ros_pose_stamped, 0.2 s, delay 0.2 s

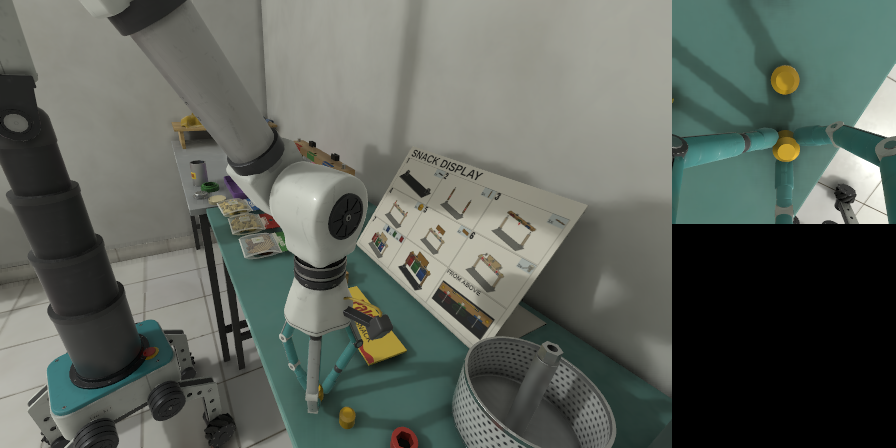R 222 -686 22, 0 0 -100, -96 28 0, 16, tips 0 -12 198, 12 8 199, -14 8 199. Base. Camera 29 -911 441, 62 65 -45, 74 -67 4
pose: {position: {x: 0.2224, y: -0.6858, z: 0.0222}, orientation: {x: 0.599, y: -0.801, z: 0.001, w: 0.001}}
gripper: {position: 0.0160}
thumb: {thumb_x: 0.0000, thumb_y: -0.0118, thumb_z: 0.1982}
index: {index_x: 0.0121, index_y: 0.0084, index_z: 0.1992}
middle: {middle_x: -0.0144, middle_y: 0.0085, middle_z: 0.1991}
base: {forward: 0.0000, left: 0.0000, turn_left: 0.000}

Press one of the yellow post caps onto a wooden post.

pose: {position: {x: 0.2574, y: -0.6331, z: 0.0779}, orientation: {x: 0.599, y: -0.801, z: 0.000, w: 0.001}}
gripper: {position: 0.0009}
thumb: {thumb_x: 0.0000, thumb_y: -0.0004, thumb_z: 0.1943}
index: {index_x: -0.0040, index_y: -0.0022, index_z: 0.1924}
middle: {middle_x: 0.0014, middle_y: -0.0007, middle_z: 0.1932}
base: {forward: 0.0001, left: -0.0001, turn_left: 0.000}
